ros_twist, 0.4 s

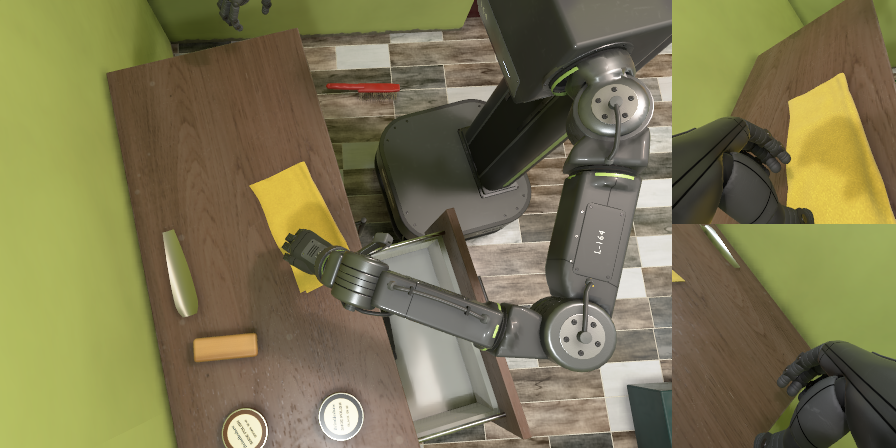R 520 -201 932, 0 0 -100, 95 30 0, 45, tips 13 10 104, 18 68 105, 3 68 105, -10 69 102, -23 70 92. L 520 251 871, 0 0 -100, -62 79 0, 45, tips 13 -11 104, 18 -68 105, 3 -68 105, -10 -68 102, -24 -70 92. Camera 528 391 1719, -7 -21 -98, -96 27 1

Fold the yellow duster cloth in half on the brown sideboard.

right_twist: {linear: {x: 0.000, y: 0.000, z: 0.000}, angular: {x: 0.00, y: 0.00, z: 0.00}}
right_gripper: {position: 0.045}
right_thumb: {thumb_x: 0.000, thumb_y: 0.000, thumb_z: 0.000}
right_index: {index_x: 0.000, index_y: 0.000, index_z: 0.000}
right_middle: {middle_x: 0.000, middle_y: 0.000, middle_z: 0.000}
right_ring: {ring_x: 0.000, ring_y: 0.000, ring_z: 0.000}
right_little: {little_x: 0.000, little_y: 0.000, little_z: 0.000}
left_twist: {linear: {x: 0.000, y: -0.078, z: -0.022}, angular: {x: 0.00, y: 0.00, z: -0.63}}
left_gripper: {position: 0.045}
left_thumb: {thumb_x: 0.000, thumb_y: 0.000, thumb_z: 0.000}
left_index: {index_x: 0.000, index_y: 0.000, index_z: 0.000}
left_middle: {middle_x: 0.000, middle_y: 0.000, middle_z: 0.000}
left_ring: {ring_x: 0.000, ring_y: 0.000, ring_z: 0.000}
left_little: {little_x: 0.000, little_y: 0.000, little_z: 0.000}
